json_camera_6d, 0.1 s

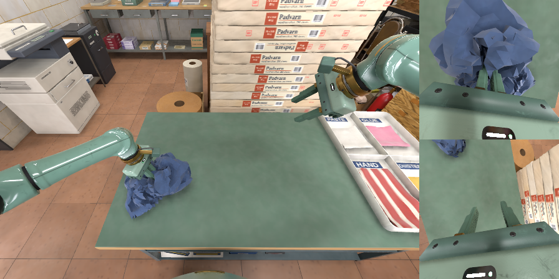R 252 -87 484, -42 26 87, 0 -96 29, 50. L -213 137 656, 28 64 72, -26 77 -58, 8. Base. Head 0 48. Camera 1472, 0 -67 -74
{"right": {"position": [0.252, -0.087, 0.484], "rotation": [-0.908, -0.126, -0.400, 0.004, -0.956, 0.292], "gripper": 0.050}, "left": {"position": [-0.213, 0.137, 0.656], "rotation": [0.926, 0.026, -0.378, -0.259, 0.771, -0.582], "gripper": 0.008}, "base": [0.000, 0.000, 0.000], "head": [0.001, 0.836]}

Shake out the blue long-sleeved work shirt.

{"right": {"position": [0.252, -0.087, 0.484], "rotation": [-0.908, -0.126, -0.400, 0.004, -0.956, 0.293], "gripper": 0.050}, "left": {"position": [-0.213, 0.135, 0.654], "rotation": [0.926, 0.029, -0.377, -0.259, 0.776, -0.575], "gripper": 0.006}, "base": [0.000, 0.000, 0.000], "head": [0.000, 0.836]}
